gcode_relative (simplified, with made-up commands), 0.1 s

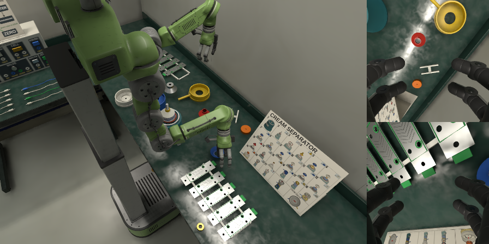R 354 -362 880, -18 -37 -91, 49 77 -41, 72, tips 18 -44 147, 18 44 147, -18 44 147, -18 -44 147. L 545 56 1176, 0 1 -100, 88 48 0, 57, tips 19 37 137, 18 -37 137, -18 -37 137, -18 36 137. Base. Camera -136 -773 1919, 34 54 -77, 83 -55 -2

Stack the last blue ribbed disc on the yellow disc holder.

T1 G91 G1 X5.7 Y12.7 Z-6.1 A2.9 B-1.8 C0.2 S72.6
T2 G91 G1 X0.0 Y0.0 Z0.0 A0.0 B0.0 C0.0 S57.2
